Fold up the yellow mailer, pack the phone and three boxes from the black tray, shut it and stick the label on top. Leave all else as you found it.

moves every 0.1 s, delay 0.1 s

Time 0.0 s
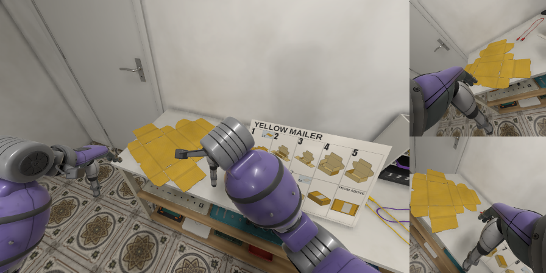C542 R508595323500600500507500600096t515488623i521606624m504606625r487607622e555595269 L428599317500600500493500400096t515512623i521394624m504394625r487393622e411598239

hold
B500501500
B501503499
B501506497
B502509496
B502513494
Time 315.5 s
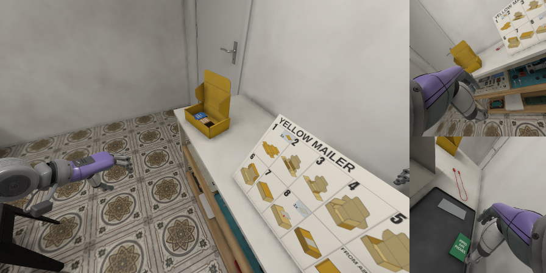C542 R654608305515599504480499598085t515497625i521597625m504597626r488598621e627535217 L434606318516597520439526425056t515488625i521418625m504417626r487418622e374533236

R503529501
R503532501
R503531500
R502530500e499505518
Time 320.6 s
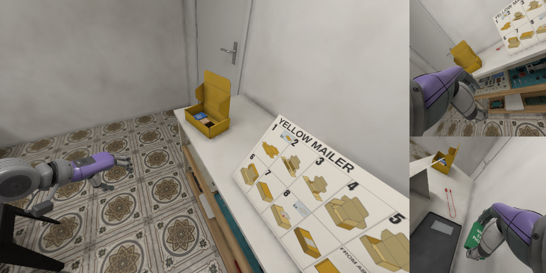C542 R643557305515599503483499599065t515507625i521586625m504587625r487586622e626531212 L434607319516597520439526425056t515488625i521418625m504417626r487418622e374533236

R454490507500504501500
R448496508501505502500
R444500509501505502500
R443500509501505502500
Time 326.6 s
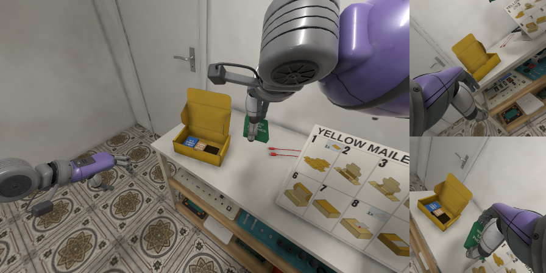C542 R528556323506600504521494598065t516507625i520587625m504587626r488585622e594520282 L434607319516597520439526425056t515488625i521418625m504417626r487418622e375533236

B519540471
B519539471
Rt499521498i500487500 B519539471
B518539471
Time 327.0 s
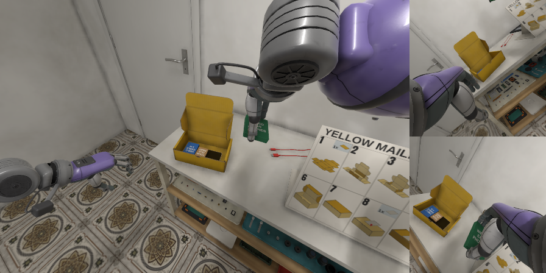C542 R528556324506600504521494598065t515507625i520587625m504587626r488585622e594520283 L434607319516597520439526425056t515488625i521418625m504417626r487418622e374533236

B518539472
B518538472
B518537472
B517536473
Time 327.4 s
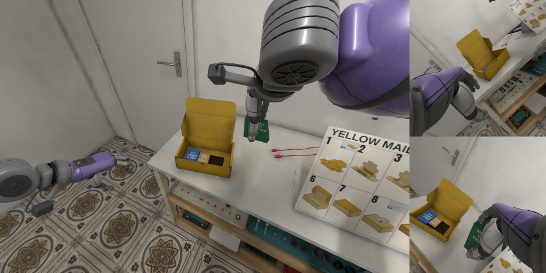C542 R528556323506600504521494598065t515507625i521587626m504587626r488585622e594520282 L434607319516597520439526425056t515488625i521418625m504417626r487418622e375533236

B516535474
B516534475
B516534475
B515533476
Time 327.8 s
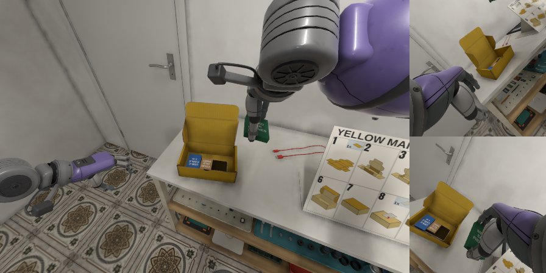C542 R528556324506600504521494598065t515507625i521587626m504587626r488585622e594520283 L434607319516597520439526425056t515488625i521418625m504417626r487418622e374533236

B515532477
B514530478
B513529479
B512527480
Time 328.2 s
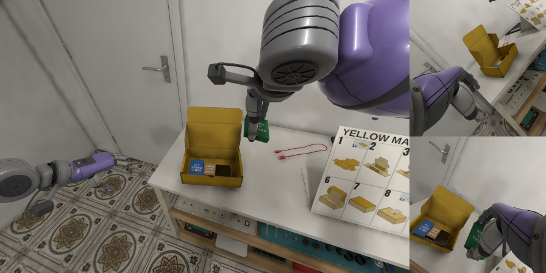C542 R528556323506600504521494598065t515507625i521587626m504587626r488585622e594520282 L434607319516597520439526425056t515488625i521418625m504417626r487418622e375533236

B512526481
B512524482
B511523483
B510521484
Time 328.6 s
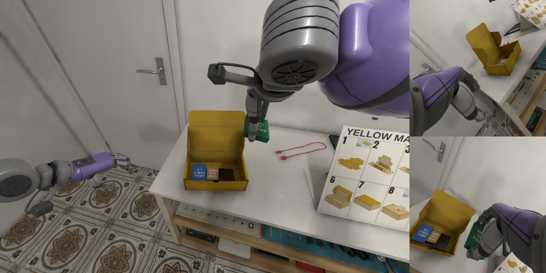C542 R528556323506600504521495598065t515507625i521587626m504587626r488585622e594520282 L434607319516597520439526425056t515488625i521418625m504417626r487418622e375533236

B509520485
Rt501521498i500487499m501493499r499498500 B508518487
B507516489
B507515489
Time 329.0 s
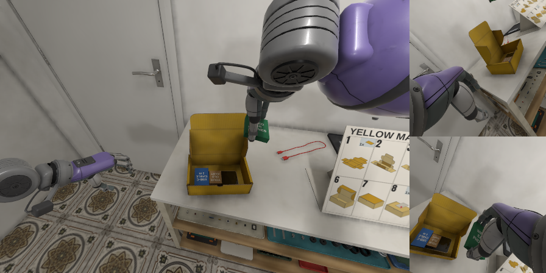C542 R528556323506600504521494598065t515507625i521587626m504587626r488585622e594520282 L434607319516597520439526425056t515488625i521418625m504417626r487418622e375533235

B506513490
B505511492
B504509494
B503507495
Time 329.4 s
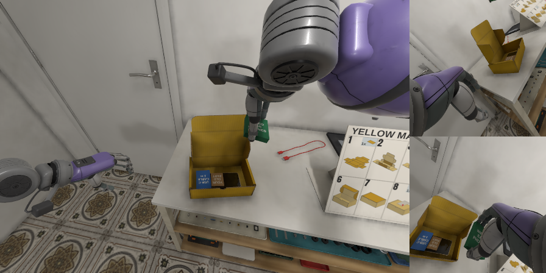C542 R528556323506600504521494598065t515507625i521586625m505587626r487584622e594520282 L434607319516597520439526425056t515488625i521418625m504417626r487418622e375533236

B502505496
hold
hold
hold
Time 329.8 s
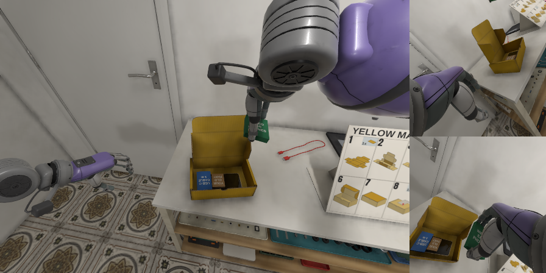C542 R528556323506600504521494598065t515507625i521586625m505587626r487584622e594520282 L434607319516597520439526425056t515488625i521418625m504417626r487418622e375533236

R495521501499494498500
R489542504497487495500t502522498m500493499r500498500
R487552505496485494500
R488551506497486495500e496522505
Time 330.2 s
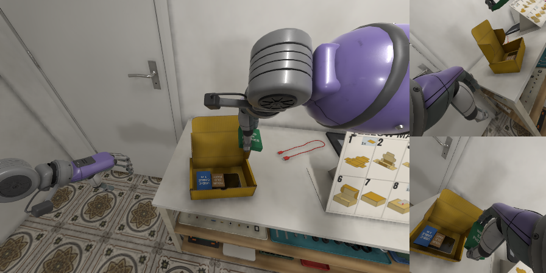C542 R525571325511599502507497600065t515507625i521587625m505587626r487584622e592527284 L434607319516597520439526425056t515488625i521418625m504417626r487418622e375533236

R492552506498488496500e497522503
R496550507499491497500e499525501
R499552507e498527500
R501552509e499526499
